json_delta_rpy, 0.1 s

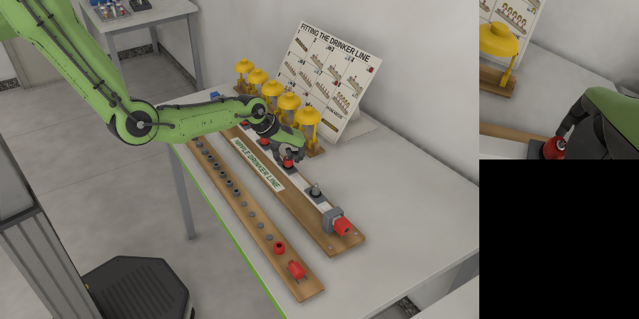R 539 -350 101, 2 3 -100, 86 -52 0, 19, tips 15 23 124, 15 71 126, 6 43 74, -10 40 66. Base. Camera -48 -939 786, 45 63 -63, 78 -62 -7

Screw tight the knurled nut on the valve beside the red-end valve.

{"arm": {"position": {"x": 0.2, "y": 0.5, "z": -0.6}, "rotation": {"roll": -1.9, "pitch": 1.3, "yaw": 3.0}}}
